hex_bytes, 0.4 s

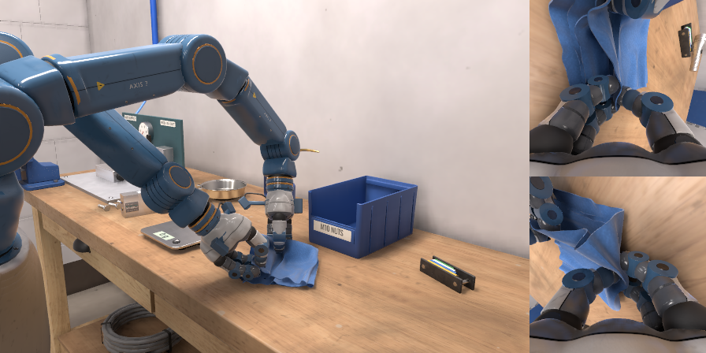R 30 354 874, -2 91 -42, 4 42 91, 0, tips 0 -7 111, 17 9 114, -17 9 114. L -19 344 769, 70 70 15, 72 -66 -23, 0, tips 0 9 112, 16 -8 115, -15 -8 114. Camera 385, 0 23 97, 100 0 0

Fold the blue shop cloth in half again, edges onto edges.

800800800800800800FFF8008008008008008008008008007FD7F1812800800800FFF800800800800800800800800800
